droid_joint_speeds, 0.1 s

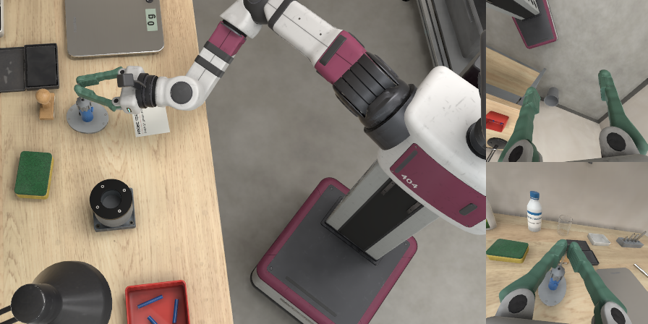R joints -34 69 102 -26 -60 -65, 316 -668 155, 49 -85 -20, -86 -50 0, 3. L joints 3 131 127 -54 69 -150, 270 287 262, 0 0 -100, 0 100 0, 100. Torso joints 814. Camera 675 -156 1354, -34 -13 -93, -60 79 11

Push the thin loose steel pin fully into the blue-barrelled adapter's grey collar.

[-0.01, -0.01, -0.01, -0.02, 0.01, 0.02, 1.00, 0.03, -0.04, 0.01, -0.02, 0.03, 0.03, 0.00, 0.000]
